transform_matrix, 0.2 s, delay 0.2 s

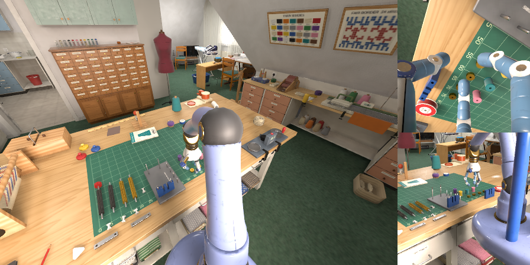R 471 -138 132, -1 -1 -100, 100 4 -1, 42, tips 0 -30 146, 25 15 146, -25 15 146. Camera 14 105 749, 68 -42 -60, -52 -85 0
matrix: -0.037 0.999 -0.013 0.471 0.999 0.037 -0.007 -0.138 -0.007 -0.013 -1.000 0.132; gripper: 0.042; thumb: 0.000 -0.030 0.146; index: 0.025 0.015 0.146; middle: -0.025 0.015 0.146

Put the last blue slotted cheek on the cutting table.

matrix: -0.059 0.998 -0.004 0.479 0.998 0.059 0.002 -0.058 0.002 -0.003 -1.000 0.142; gripper: 0.043
